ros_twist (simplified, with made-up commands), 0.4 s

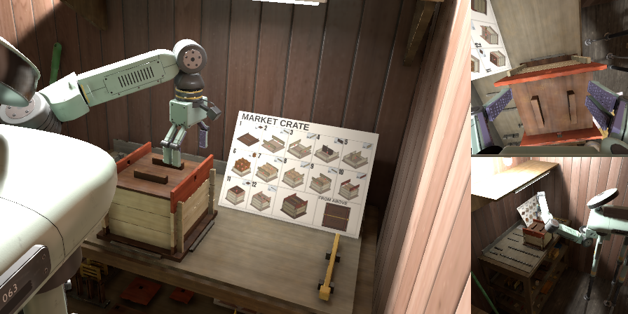R 685 -126 244, 0 0 -100, -95 32 0, 120. Base. Camera -205 -395 663, 90 15 -41, 19 -98 6

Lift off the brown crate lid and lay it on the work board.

twist: {linear: {x: 0.027, y: 0.161, z: -0.017}, angular: {x: 0.00, y: 0.00, z: 0.34}}
gripper: {position: 0.120}
cmd_vel: {linear: {x: 0.000, y: 0.000}, angular: {z: 0.000}}
